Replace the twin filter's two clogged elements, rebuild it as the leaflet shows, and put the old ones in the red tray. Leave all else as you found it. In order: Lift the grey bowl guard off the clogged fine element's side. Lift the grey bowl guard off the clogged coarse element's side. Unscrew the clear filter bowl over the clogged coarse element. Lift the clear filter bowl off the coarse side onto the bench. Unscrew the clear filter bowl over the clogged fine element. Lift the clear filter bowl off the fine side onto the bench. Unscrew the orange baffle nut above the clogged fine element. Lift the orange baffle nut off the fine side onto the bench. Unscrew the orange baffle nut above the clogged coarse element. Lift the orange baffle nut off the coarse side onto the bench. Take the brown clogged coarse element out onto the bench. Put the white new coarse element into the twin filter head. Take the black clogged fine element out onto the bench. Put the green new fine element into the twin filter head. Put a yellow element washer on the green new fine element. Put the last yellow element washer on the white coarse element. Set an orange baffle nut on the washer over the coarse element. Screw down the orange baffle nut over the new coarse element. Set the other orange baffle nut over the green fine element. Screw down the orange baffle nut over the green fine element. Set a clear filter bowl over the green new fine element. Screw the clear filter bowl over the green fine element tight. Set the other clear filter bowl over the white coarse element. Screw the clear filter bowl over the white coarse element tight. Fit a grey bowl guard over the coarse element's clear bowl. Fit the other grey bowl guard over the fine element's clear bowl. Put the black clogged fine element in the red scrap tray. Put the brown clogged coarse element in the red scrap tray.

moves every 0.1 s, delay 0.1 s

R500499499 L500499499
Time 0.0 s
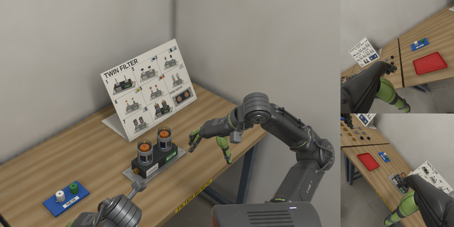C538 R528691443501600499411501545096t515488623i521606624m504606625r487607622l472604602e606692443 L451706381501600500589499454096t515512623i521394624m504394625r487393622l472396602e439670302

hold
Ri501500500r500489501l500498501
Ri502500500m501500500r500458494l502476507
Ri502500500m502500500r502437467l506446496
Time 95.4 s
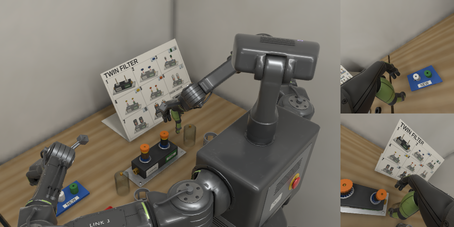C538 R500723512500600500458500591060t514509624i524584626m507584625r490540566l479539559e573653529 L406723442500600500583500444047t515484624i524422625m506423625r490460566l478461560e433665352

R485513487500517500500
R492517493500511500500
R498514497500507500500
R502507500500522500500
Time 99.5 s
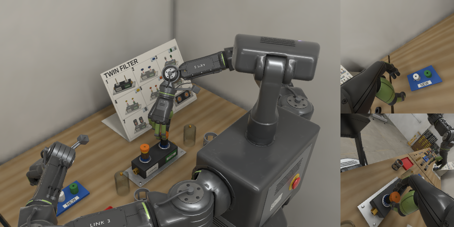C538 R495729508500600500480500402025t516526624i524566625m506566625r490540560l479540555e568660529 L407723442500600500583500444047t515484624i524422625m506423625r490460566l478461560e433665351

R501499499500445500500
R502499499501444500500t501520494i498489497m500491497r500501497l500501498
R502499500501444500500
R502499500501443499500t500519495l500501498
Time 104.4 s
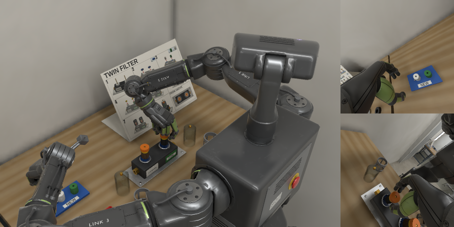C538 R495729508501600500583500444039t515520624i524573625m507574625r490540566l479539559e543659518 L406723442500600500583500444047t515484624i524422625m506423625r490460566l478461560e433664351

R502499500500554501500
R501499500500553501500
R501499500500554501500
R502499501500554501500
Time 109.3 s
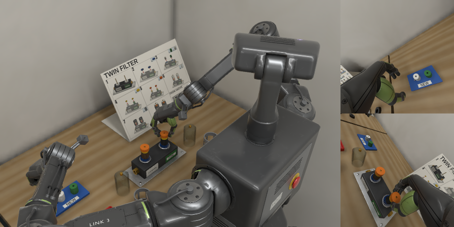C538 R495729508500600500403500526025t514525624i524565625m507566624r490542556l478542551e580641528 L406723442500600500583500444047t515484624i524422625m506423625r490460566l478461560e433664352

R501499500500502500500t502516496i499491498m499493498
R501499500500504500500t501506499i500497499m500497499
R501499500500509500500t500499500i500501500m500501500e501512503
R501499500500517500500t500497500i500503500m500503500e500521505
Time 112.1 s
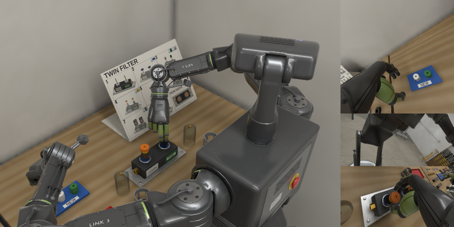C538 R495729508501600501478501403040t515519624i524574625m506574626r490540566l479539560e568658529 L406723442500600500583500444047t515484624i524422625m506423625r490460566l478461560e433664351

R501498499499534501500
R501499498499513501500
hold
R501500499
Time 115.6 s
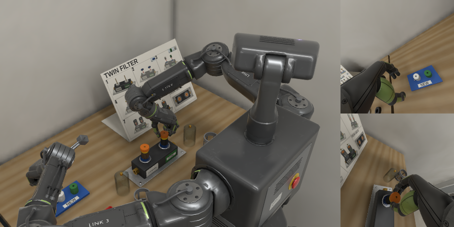C538 R495729509500600500583500556025t515526624i523565625m506566625r490543556l478542551e540650516 L406723442500600500583500444047t515484624i524422625m506423625r490460566l478461560e433664352

R501499500500445500500
R501499500500445500500t500517495i499494498m500492497
R501499500500445501500
R501499500500444501500e535484514
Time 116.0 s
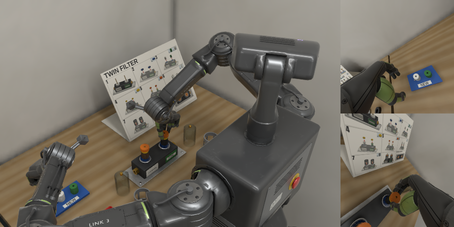C538 R495729508500600500505500600025t515525624i523565625m506566625r490543556l478542551e550643520 L406723442500600500583500444047t515484624i524422625m506423625r490460566l478461560e433664352

R501499500500444500500t500519495i499493498m500491497
R501499500500444500500t500520494i499492498e550504519
R502499499500444501500e557517520
R502499500500445501500m500490496
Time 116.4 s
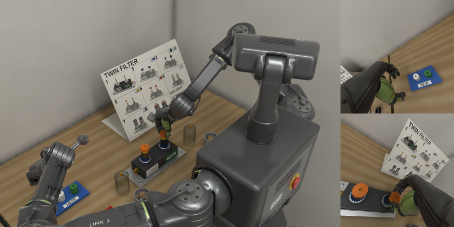C538 R495729508501600500429501570025t515526624i524566625m506566626r490543556l478542551e570643527 L406723442500600500583499444047t515484624i524422625m506423625r490460566l478461560e433664352

R502499500500448501500t501519495
R501499500500465501500
R501499500499486501500
Rt500516496i499492498m499490497
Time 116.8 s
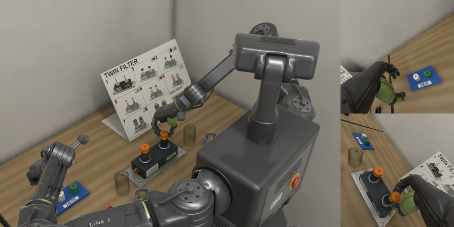C538 R495729508500600501404500526025t515526624i524566625m507567626r490543556l478542551e581642528 L407723442500600500583500444047t515484624i524422625m506423625r490460566l478461560e433664351

Rt500511497i499495498m499493497
R501499500500501500500t500509498i499496499m500494498
R501499500500502500500t500504499i500498500m500497499e500505501
R501499500500503500500t500499500i500501500m501500500e501508502
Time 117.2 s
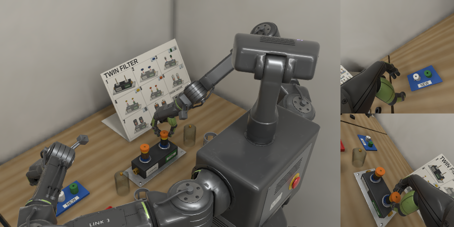C538 R495729508500600500404500526026t514525624i524566625m506567626r490543556l478542551e581643528 L406723442500600500583500444047t515484624i524422625m506423625r490460566l478461560e433664351

R501500500500508500500t500498500i500503500m500503500e500512503
R501499500500515500500t500496500i500505500m500505500
R502499500500530500500t501495500i500506500m500507500r500498504l500498502
R501499500500544500500m500505500r500499503l501497503
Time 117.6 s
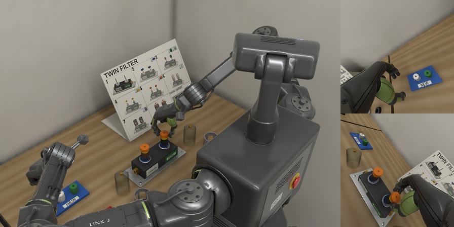C538 R495729508500600500409500542033t514522624i524571625m506571626r490543556l478542551e579647529 L407723442500600500583500444047t515484624i524422625m506423625r490460566l478461560e433664352

R500500499500552500500t500498500r500498507l501498505
R500500499500554500500m500500499r500499505
R501499499500555500500r500500504e450506486
R501499499500555499500m500499500r500500502l500500502e451501482
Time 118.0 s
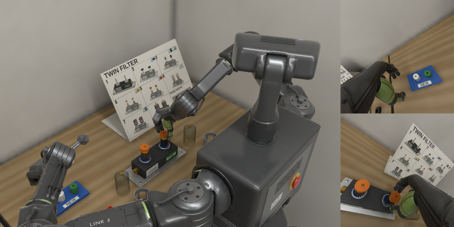C538 R495729508499600499473500596040t515519624i524574625m506574625r490541563l479539557e561651526 L406723442500600500583500444047t515484624i524422625m506423625r490460566l478461560e433664352

R501498499500555499500r500500502
R501499499500555499500l500500502e463503482
R502500499500554499500r500500502e467498481
R501499500500554499500l500500501e470493480
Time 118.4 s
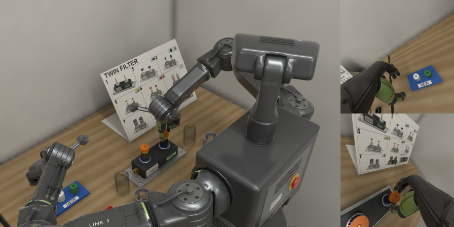C538 R495729508500600500542500591039t515519624i524574625m506574625r490541565l479539559e545652519 L406723442500600500583500444047t515484624i524422625m506423625r490460566l478461560e433664352

R501498500500555500500
R501498500500555500500
R502499500499554500500
R502500501500554500500e498511499
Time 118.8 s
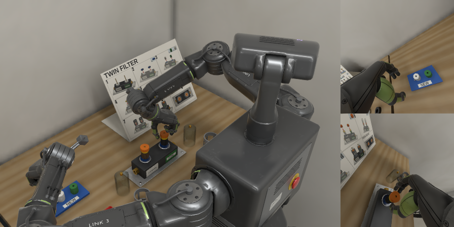C538 R495729508500600500595500532039t515519624i524574625m506574625r490541566l478539559e539655515 L406723442500600500583500444047t515484624i524422625m506423625r490460566l478461560e433664352

R502500501500554500500e500502500
R501499500500553500500
R501498500500554501500
R502499500499554501500
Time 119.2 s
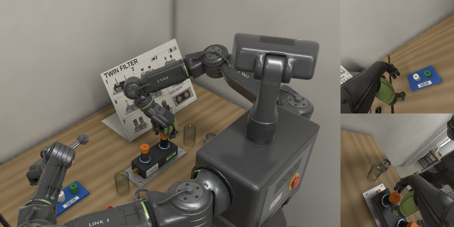C538 R495729508501600500589500454039t515519624i524574625m506574625r490541566l478539559e542657518 L406723442500600500583500444047t515484624i524422625m506423625r490460566l478461560e433664351

R502499500499554501500
R502499500500554500500
R502499500500554500500
R502499500500554501500
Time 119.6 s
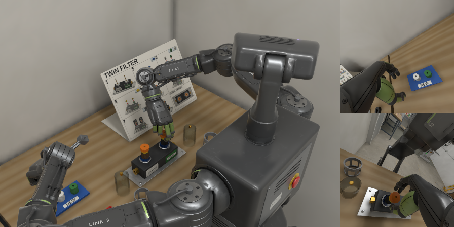C538 R495729508501600500529500404039t515519624i524574625m506574625r490541566l478539559e557658525 L407723442500600500583500444047t515484624i524422625m506423625r490460566l478461560e433664351

R502499500500554501500
R502498499500552501500
R502498499499536501500
R502499499500515502500
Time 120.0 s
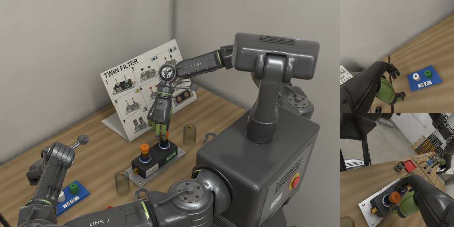C538 R495729508501600500455500411039t515519624i524574625m506574625r490541566l478539559e575655530 L407723442500600500583500444047t515484624i524422625m506423625r490460566l478461560e433664351

R501499499
R500499499
hold
hold
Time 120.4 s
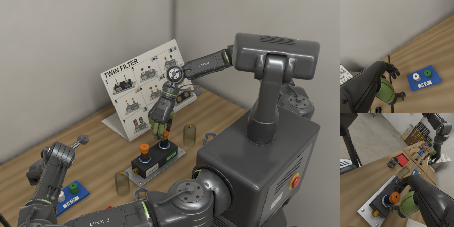C538 R495729508500600500449500414039t515519624i524574625m506574625r490541566l478539559e576655530 L406723442500600500583499444047t515484624i524422625m506423625r490460566l478461560e433664352

R502499499500500500500t500505500i500496500m500495500
hold
Ri500496500m500495500
Rt500504500i500496500m500495500
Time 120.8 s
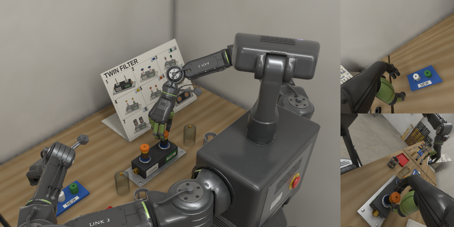C538 R495729508500600500449500414031t515523624i524570625m506569625r490541566l478539559e576655530 L407723442500600500583500444047t515484624i524422625m506423625r490460566l478461560e433664352

Rt500499500i500496500
Rt501500500i500499500m500499500
Rt501507498i499499499m500496498r500500499
Rt501516496i499495498m500493497r500500497l501501498
Rt501522494i499492498m499490496
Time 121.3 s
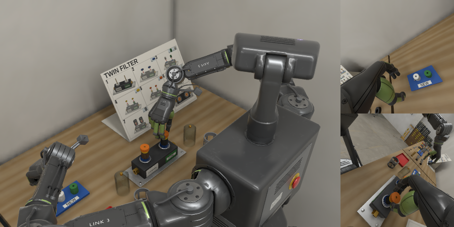C538 R495729508500600500449500414026t515525624i523566624m507567625r490541564l479539558e576655530 L406723442500600500583500444047t515484624i524422625m506423625r490460566l478461560e433664352

Rr500500497l501501497
R501499499500492500500i499492498m499489496r500500497
R501499500500471500500t501518495i499493498m500490496r500500497l500500498
R501499500500453500500t500513497i499495499m500492497r500500497l500500498
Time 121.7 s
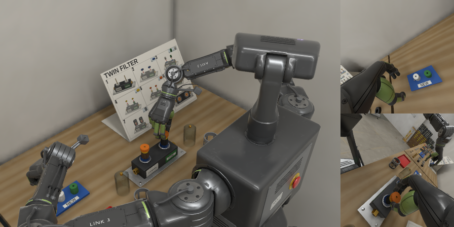C538 R495729508500600500466500406025t515526624i523566625m506567625r490541561l479540555e571657529 L407723442500600500583500444047t515484624i524422625m506423625r490460566l478461560e433664352

R501499499500446500500r500500497l500500498
R501499499501445500500t500515496i499494499m500491497l500501498e449504483
R501499499501446500500t500518495i499493498r500501497l500501498
R501498499501445500500t500520494i499492498m500490496l500501498
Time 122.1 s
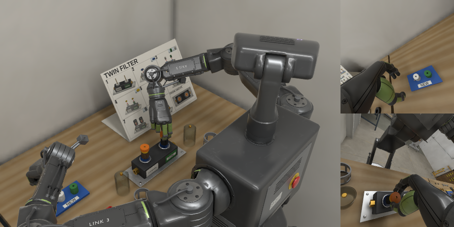C538 R495729508499600500544500410026t516526624i523566625m506566625r490541558l479541553e552659523 L406723442500600500583499444047t515484624i524422625m506423625r490460566l478461560e433664352

R501498499501446499500
R501498499501445499500r499501499l500501499
R502498499501445500500e476489484
R502498499501445500500
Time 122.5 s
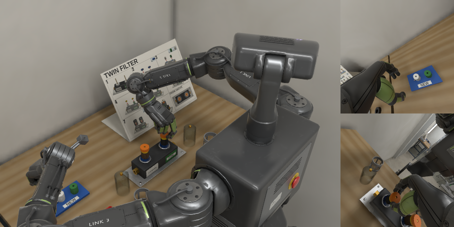C538 R495729508500600500595500469025t516526624i523566625m506566625r490542556l478542551e541657517 L406723442500600500583499444047t515484624i524422625m506423625r490460566l478461560e433664351

R502498499501445500500
R502498499500445500500
R502498499500444500500
R502497500501445500500
